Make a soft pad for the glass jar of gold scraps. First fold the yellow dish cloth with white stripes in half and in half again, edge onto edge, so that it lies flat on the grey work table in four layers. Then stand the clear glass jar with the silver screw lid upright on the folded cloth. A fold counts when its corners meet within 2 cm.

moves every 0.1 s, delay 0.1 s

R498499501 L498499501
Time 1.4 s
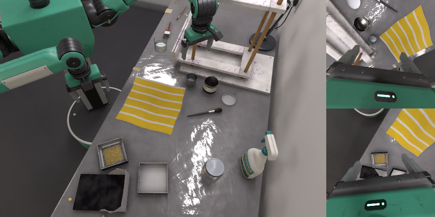C559 R430667369499600500590500543110e341623341 L533662417500600499409500458110e512609509

R498498501 L498498501
R499495500e502497500 L498494501e500495497
R499491500e502492500 L499490500e500490497
R498486501e501488500 L499486500e501486497
R498483501e501485500 L498482501e501483497
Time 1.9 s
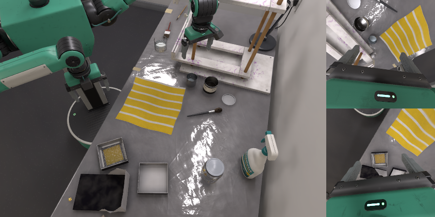C559 R430665369499600500590501543110e341619341 L533659417500600499409500458110e512605509

R498479501e501481500 L498478501e500479498
R498475501e502478501 L498475501e500477497
R498473501e502478501 L498473501e499476497
R499475500e502479501 L498474501e499477497
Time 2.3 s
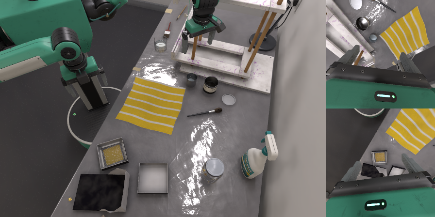C559 R430654369499600500590500543110e341610341 L533649417500600499409500458110e511596509

R499480500e502481500 L498479501e500479497
R499479501e502481500 L499478501e501479497
R498478501e501480500 L499478501e501478497
R498477501e501479500 L498477501e500477497
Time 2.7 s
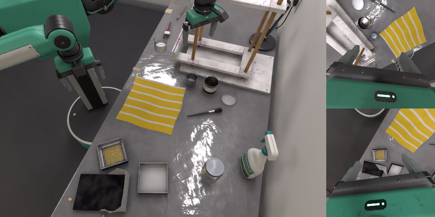C559 R430646369499600500590500543110e341601341 L533641417500600499409500458110e511587509

R498479501e501481500 L498479501e500478497
R498480501e502481500 L498479500e501479497
R498479500e501480500 L498478500e501479497
R498478500e501480500 L498478501e501478497
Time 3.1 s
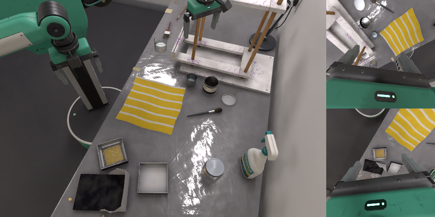C559 R430637369499600500590501543110e341592341 L533632417500600499409500458110e511578509

R498477501e502480500 L498477501e500478497
R498478501e502480500 L498477501e500478497
R499478501e502480500 L498477501e500478497
R499479500e502480500 L499478501e500478497
